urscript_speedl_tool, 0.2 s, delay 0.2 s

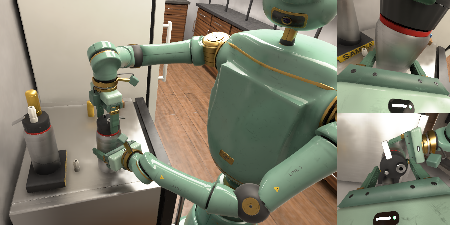R -147 457 607, 0 100 0, 63 0 -78, 83. L -153 571 617, -71 26 66, 68 0 73, 78. Base. Camera 657, 6 55 83, 99 -11 0

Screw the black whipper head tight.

speedl(in_tool([0.000, -0.001, -0.040, -0.03, 0.03, -1.98]), a=5) # right
rq_move(63) # right
speedl(in_tool([0.000, 0.000, 0.000, 0.00, 0.00, 0.00]), a=5) # left
rq_move(97) # left
set_base([0.000, 0.000, 0.00])
